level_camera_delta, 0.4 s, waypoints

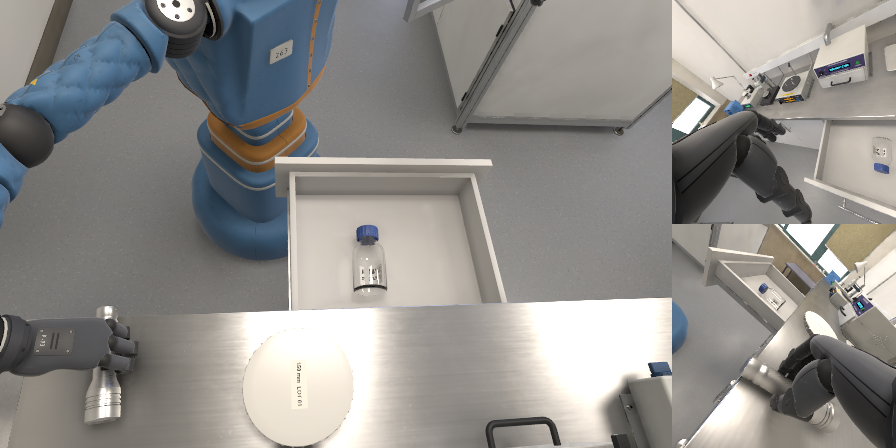R -270 670 112, 0 100 -3, 99 0 13, 23, tips 17 26 123, 25 64 125, 6 66 124, -15 69 120. L 253 299 533, 0 100 0, -75 0 66, 96, tips 17 13 122, 29 -106 123, 6 -107 125, -18 -107 121. Camera 1604, 10 89 45, 99 -11 0

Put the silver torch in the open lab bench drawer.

R500460501499500500485t503526491i499483494m500491496r500498500 L500500501500500500500
